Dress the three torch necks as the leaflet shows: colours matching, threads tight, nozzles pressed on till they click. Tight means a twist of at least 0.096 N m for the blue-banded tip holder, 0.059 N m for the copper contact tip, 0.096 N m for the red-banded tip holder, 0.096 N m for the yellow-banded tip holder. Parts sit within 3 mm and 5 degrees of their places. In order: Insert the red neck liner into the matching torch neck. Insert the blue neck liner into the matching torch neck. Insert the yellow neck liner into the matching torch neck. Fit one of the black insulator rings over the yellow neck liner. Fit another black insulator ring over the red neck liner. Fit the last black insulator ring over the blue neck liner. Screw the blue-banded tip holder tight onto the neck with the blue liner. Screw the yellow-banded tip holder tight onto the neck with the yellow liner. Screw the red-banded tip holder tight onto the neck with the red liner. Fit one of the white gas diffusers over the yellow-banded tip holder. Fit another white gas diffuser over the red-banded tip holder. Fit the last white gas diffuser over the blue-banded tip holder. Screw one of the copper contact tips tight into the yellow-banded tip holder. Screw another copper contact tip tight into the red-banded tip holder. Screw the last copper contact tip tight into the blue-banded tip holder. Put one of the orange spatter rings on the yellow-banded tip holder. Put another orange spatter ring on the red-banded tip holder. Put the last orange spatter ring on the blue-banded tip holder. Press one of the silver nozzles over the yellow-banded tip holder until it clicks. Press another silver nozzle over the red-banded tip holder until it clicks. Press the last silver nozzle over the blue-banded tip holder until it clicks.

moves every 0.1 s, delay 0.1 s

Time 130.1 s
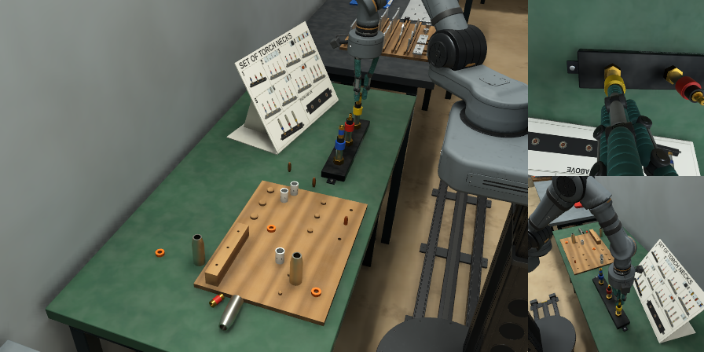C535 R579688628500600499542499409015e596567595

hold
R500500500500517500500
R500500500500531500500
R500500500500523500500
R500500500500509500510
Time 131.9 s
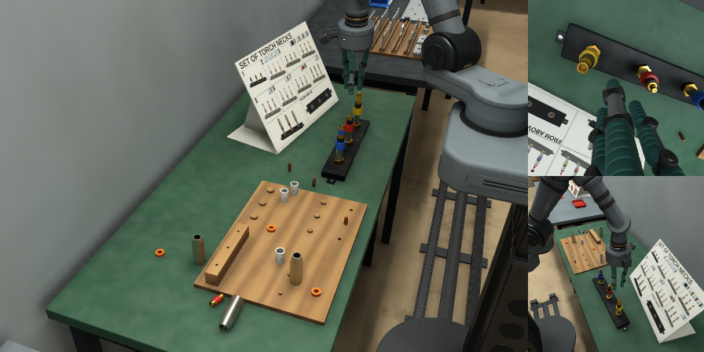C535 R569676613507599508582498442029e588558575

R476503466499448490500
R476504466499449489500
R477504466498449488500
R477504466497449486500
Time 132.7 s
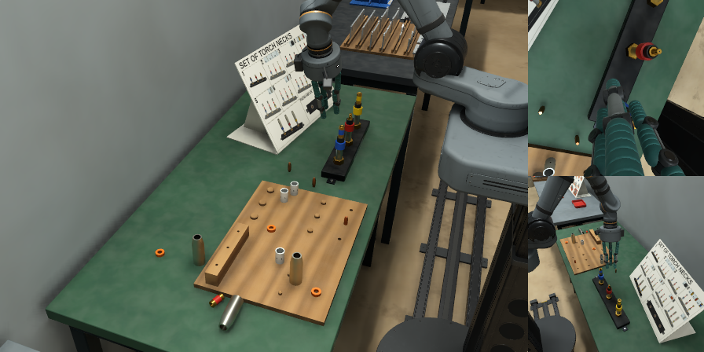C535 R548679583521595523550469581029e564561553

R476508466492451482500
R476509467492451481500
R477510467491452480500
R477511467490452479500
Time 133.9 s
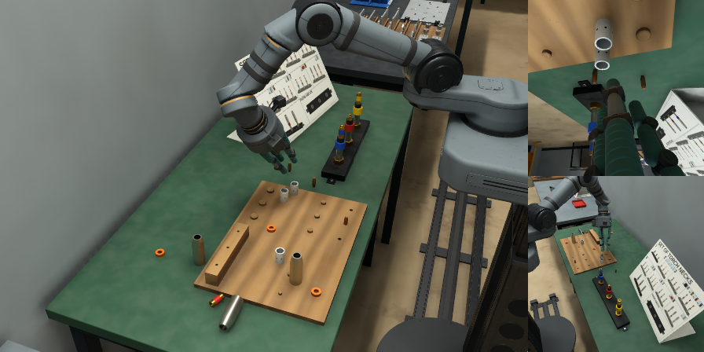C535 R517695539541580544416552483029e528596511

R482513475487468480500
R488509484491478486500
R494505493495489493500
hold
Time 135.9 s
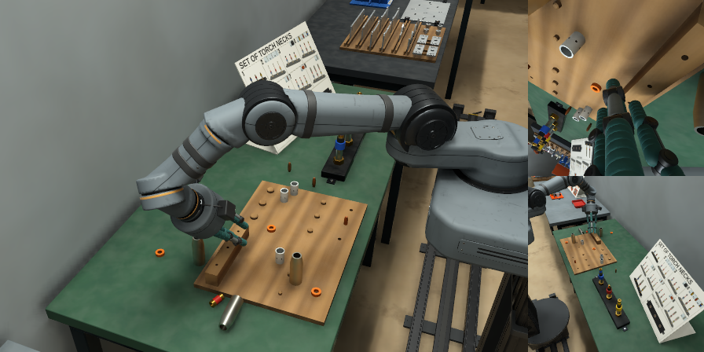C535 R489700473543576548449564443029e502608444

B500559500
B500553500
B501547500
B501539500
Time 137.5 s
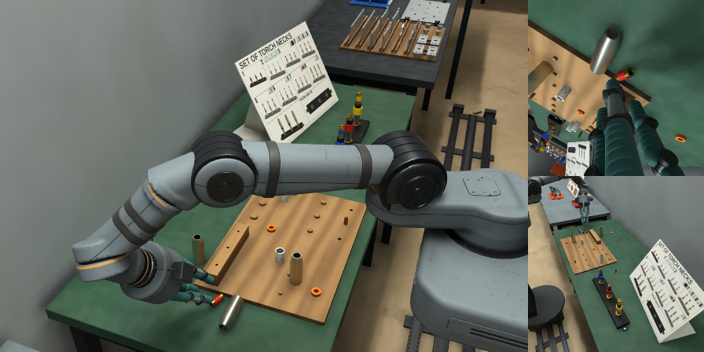C535 R475700438543576548450564442029e490608412

R504523513
R505526516
R505524514
R505519510
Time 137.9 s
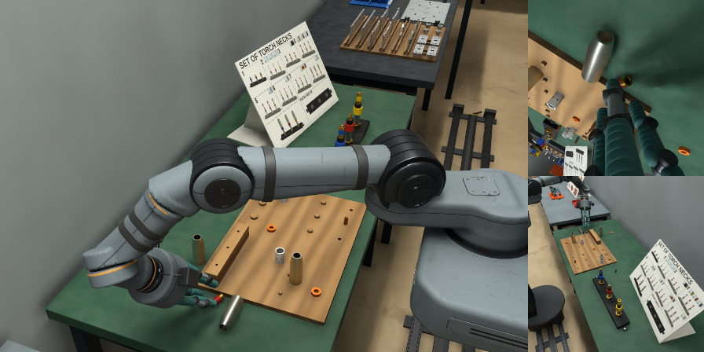C535 R477710444543576548450565443029e489615416

R504513506500500501500
R504511505
R503510505
R502507503
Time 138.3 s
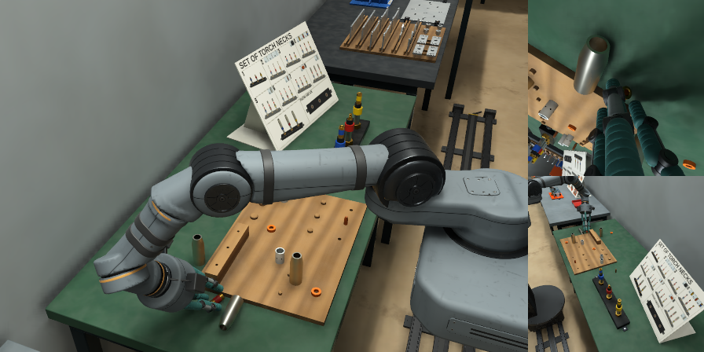C535 R479716447543576549450565443029e489618417

R501502501500500500470
R500501500
hold
hold
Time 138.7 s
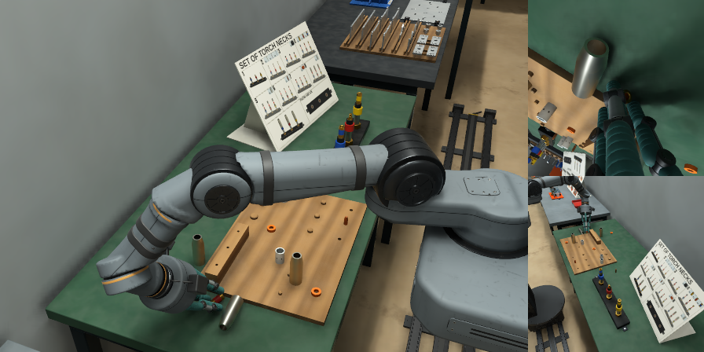C535 R479717447543576549450565443020e489618418

hold
R500500500
hold
hold
hold
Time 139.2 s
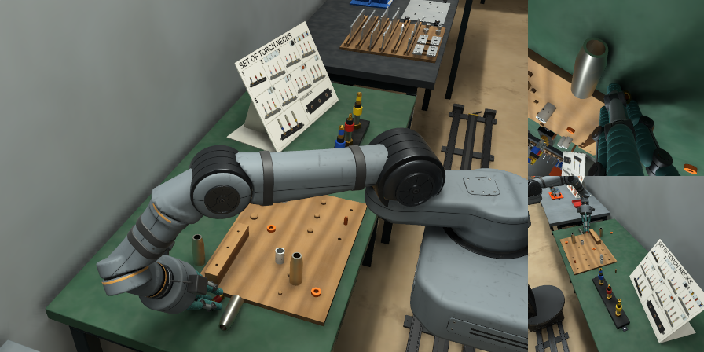C535 R479717447543576549450565443019e489618418

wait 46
R499483498
R498465497501502501500
R505453507505510505500
R516451521511520509500
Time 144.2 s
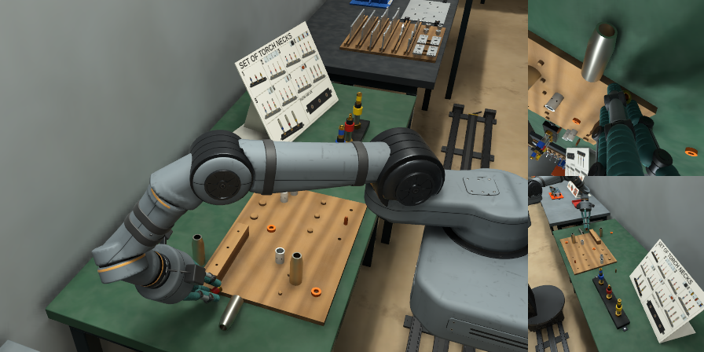C535 R479704447542577548444564448019e490606419

R526463538517529514500
R534478551522536518500
R537486556524539520500
R538488555525539521500
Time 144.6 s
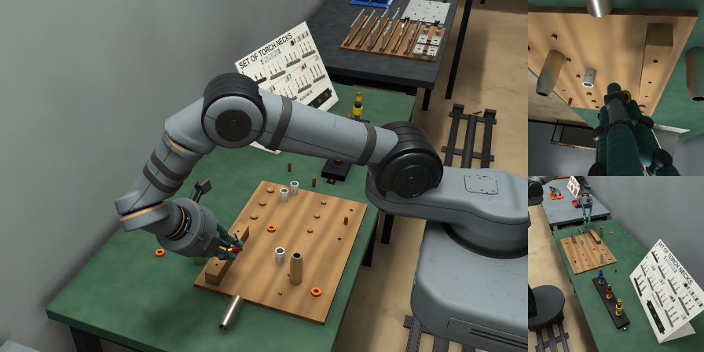C535 R493692467546574549415552503019e495591433

R538488555526539521500
R538488555526538521500
R538488556526538521500
R538488555527537521500
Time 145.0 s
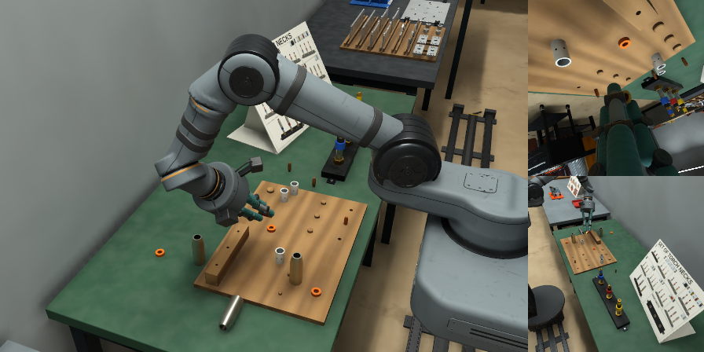C535 R509687492551571549425510565019e502584451

R537488555527537521500
R537489555528536522500
R538488555529536522500
R537488555529535521500
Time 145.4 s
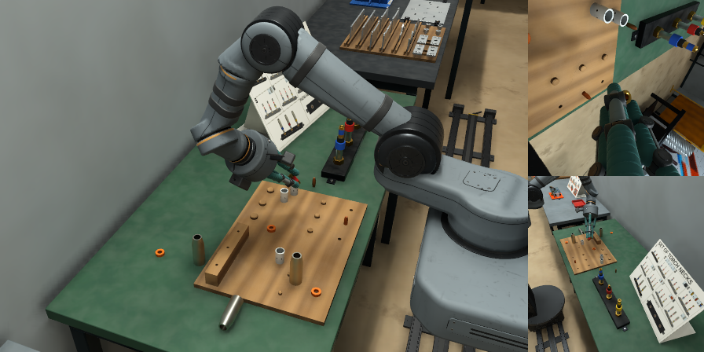C535 R526682516555568548475459587019e512580470

R537488555529535521500
R536489554529534521500
R532490548527530519500
R527491540523524516500
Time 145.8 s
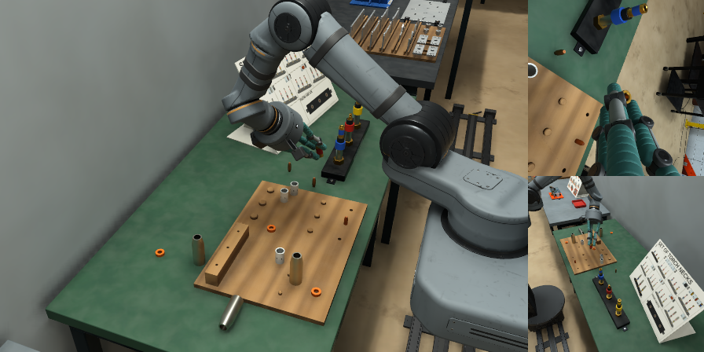C535 R542677539559566547533427560019e524578487

R517493526516516510500
R509496514509509505500
R502499505504503502500
R500500501
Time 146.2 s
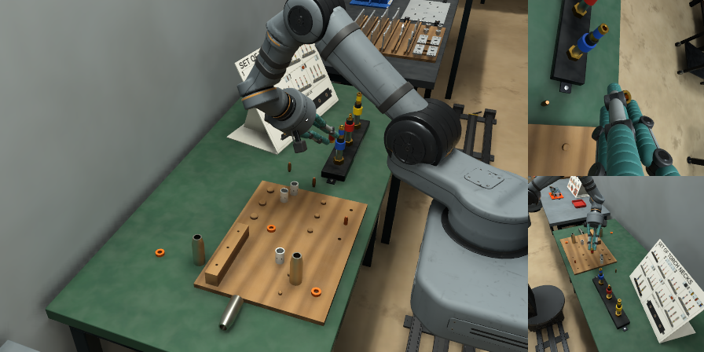C535 R547675547560564548549423541019e528578491

hold
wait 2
B500499500
B500497500
B500496500
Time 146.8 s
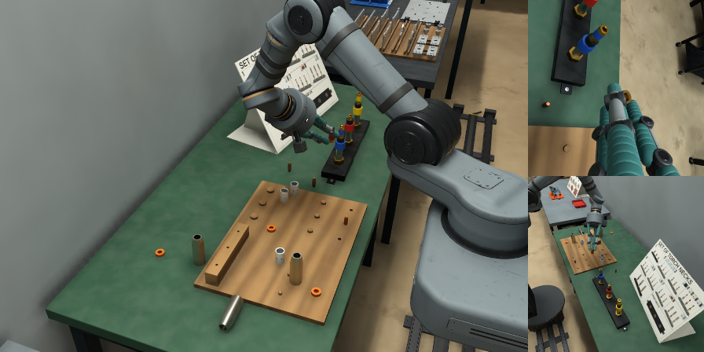C535 R547675547560564548549423541019e528578492

B500494500
B500493500
B500492500
B500492500
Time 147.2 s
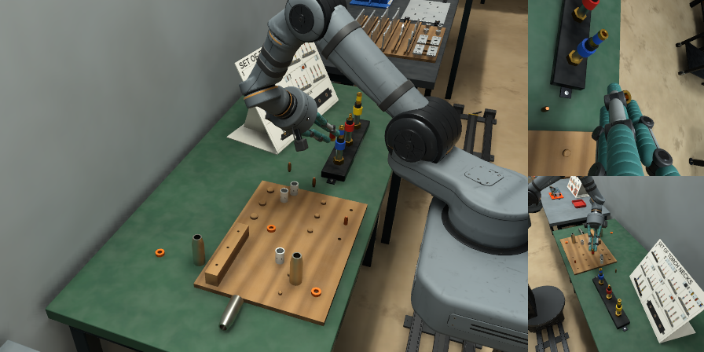C535 R548675549560564548549423541019e530578494

B500491500
B500490500
B500489500
B500490500
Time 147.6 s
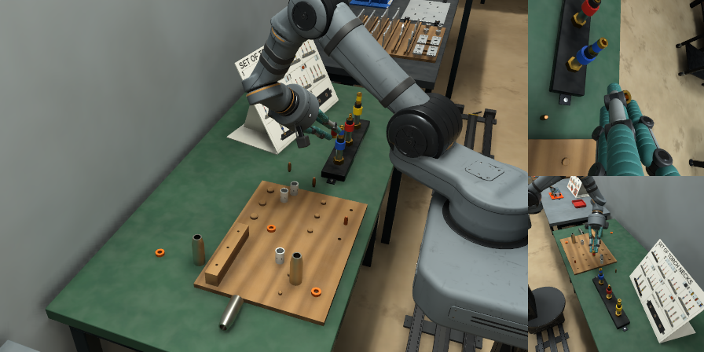C535 R549675553560564548549423541019e531578499

B500490500
B500491500
B500492500
B500493500
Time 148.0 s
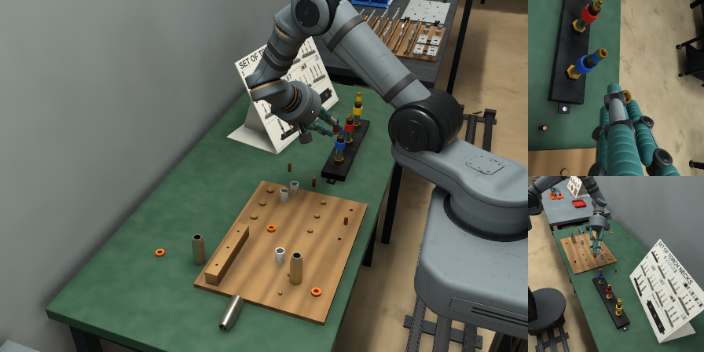C535 R551675557560564548549423541019e533578502

B500494500
B500495500
B500496500
hold
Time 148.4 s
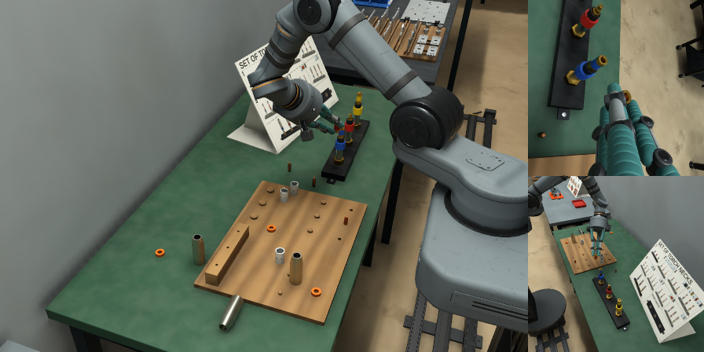C535 R552675560560564548549423541019e533578504

B500497500
B500488500
B499473500
B499459500
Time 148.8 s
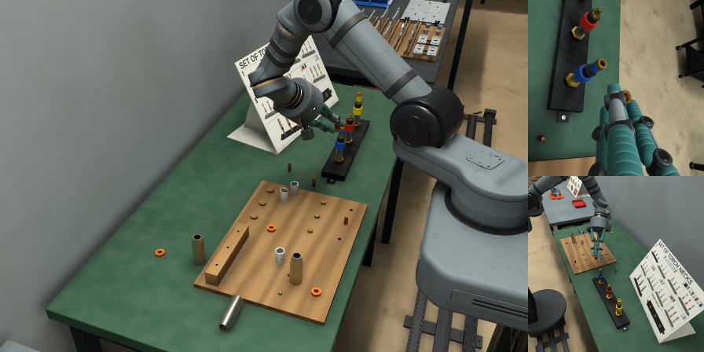C535 R552675562560564548549423541019e535578509

B500449500
B500444500
B500444500
B500449500
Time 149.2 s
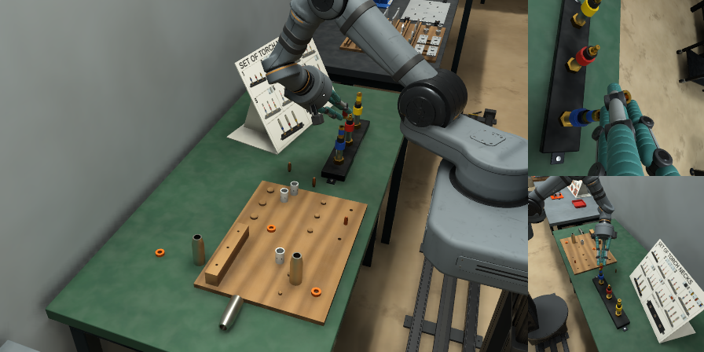C535 R561675584560564548549423541019e544578532

B500459500
B500472500
B500487500
hold
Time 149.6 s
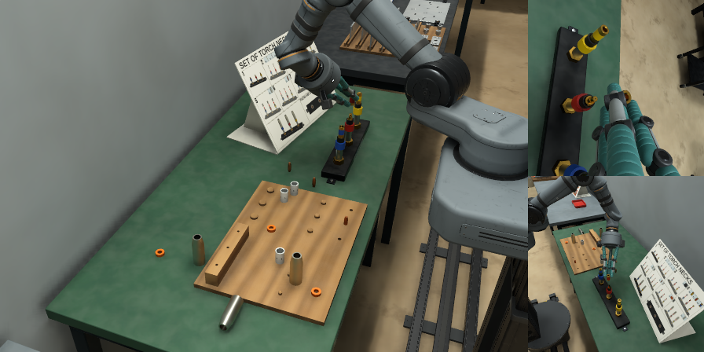C535 R567675600560564547549424542019e549578544

hold
hold
hold
hold
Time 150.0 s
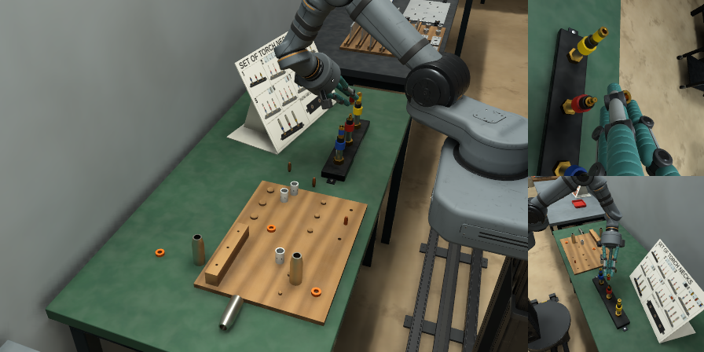C535 R567675599560564548549423541019e549578544

hold
hold
hold
hold
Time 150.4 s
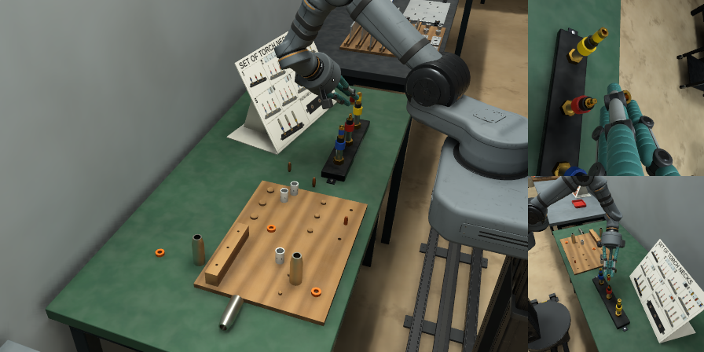C535 R567675599560564548549423541019e549578544

hold
hold
hold
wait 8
R500508501
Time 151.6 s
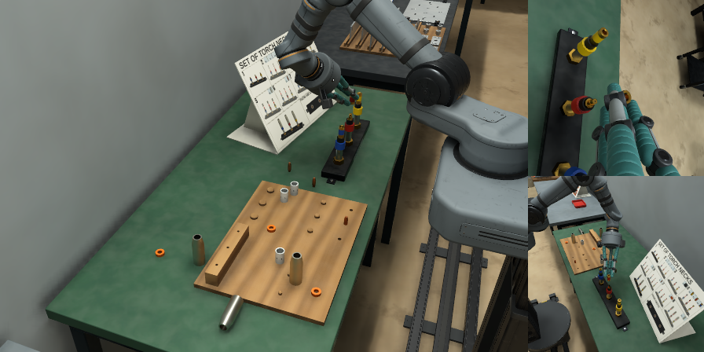C535 R567675599560564548549423541019e549578544

R500516502499500501500
R500518503
R500515502
R501509500
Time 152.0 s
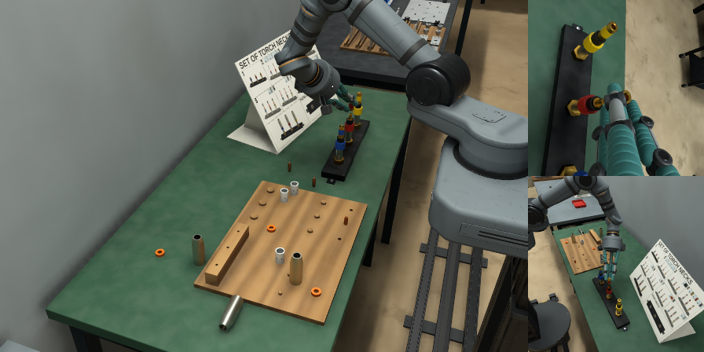C535 R567682600560565547550424542019e547583546

R500503500
hold
hold
hold
hold
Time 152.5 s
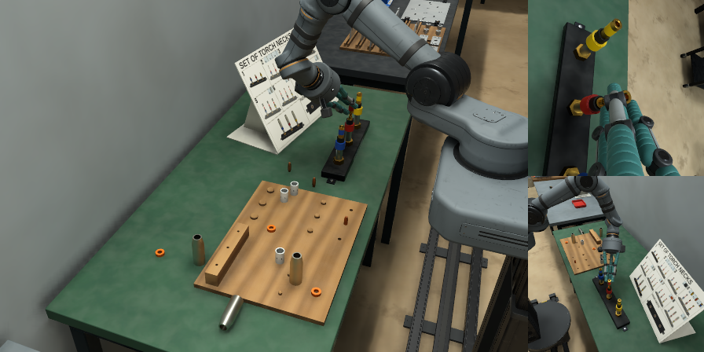C535 R567683600559565547550424542019e547583547

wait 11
R500502499
R500505499499500501500
R500506500
R500506500
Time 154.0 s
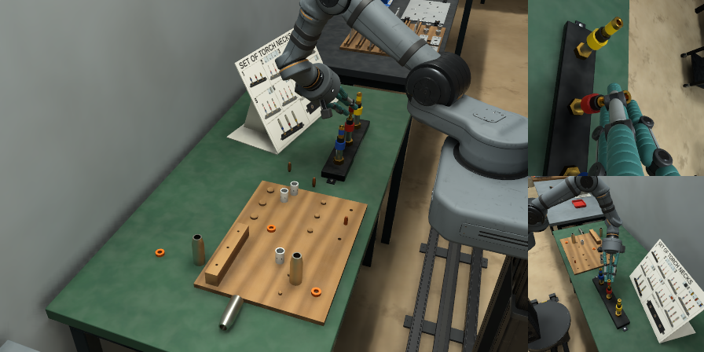C535 R567684600559566547550425543019e547584547

R500507500
R500507500
hold
hold
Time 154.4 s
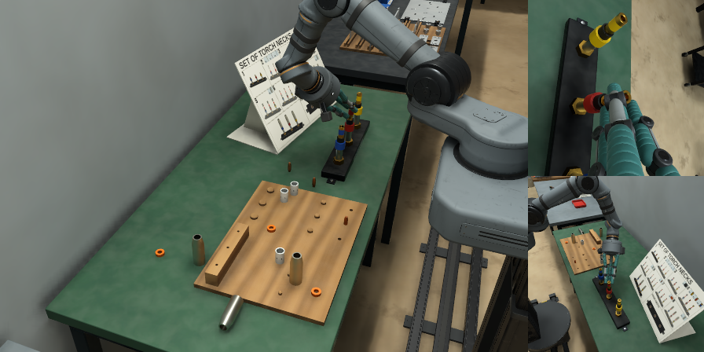C535 R567686600559565548550424542019e546586548

hold
hold
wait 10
R499501501
R499498501
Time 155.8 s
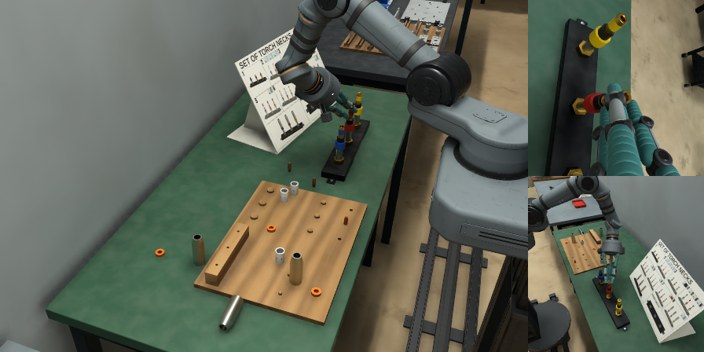C535 R567686600559565547550424542019e546586548

hold
hold
R500502499
R500505500
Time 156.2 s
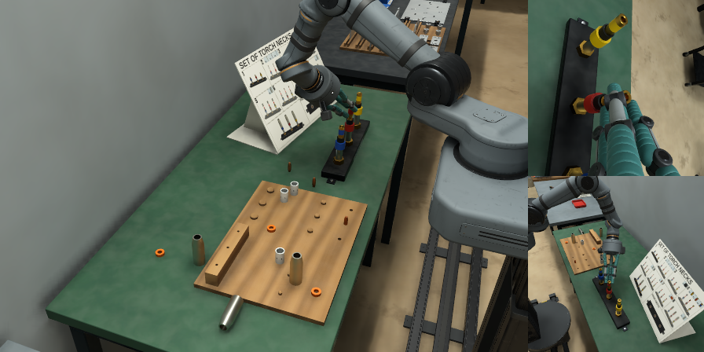C535 R567686600559566547550425543019e546585548

R499504500
hold
R500504501
hold
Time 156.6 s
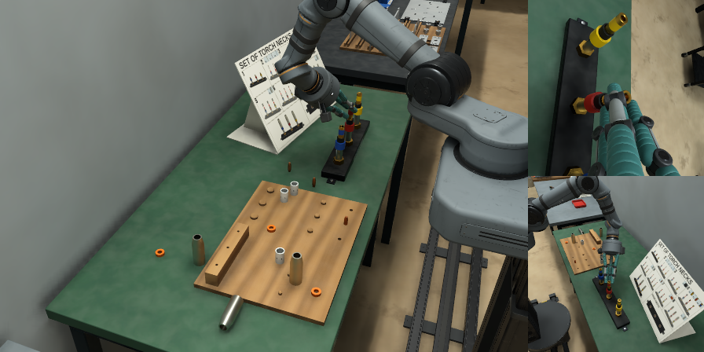C535 R567686600559565547550424542019e546586547

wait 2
R500502502
R500501502
hold
R501500501500500500510
hold
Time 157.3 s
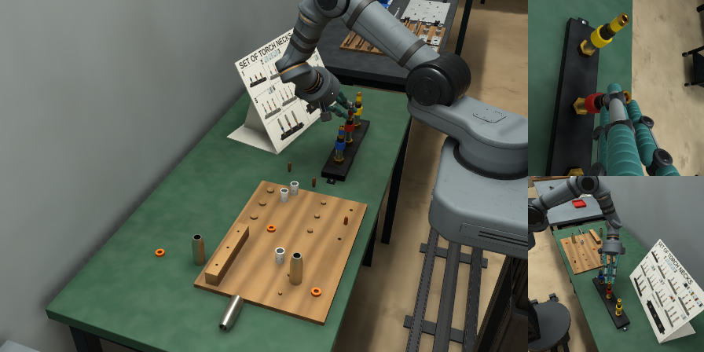C535 R567686600559566547550425543019e546586548

R500500500
hold
R500500500499500501500
R500500500495500506500
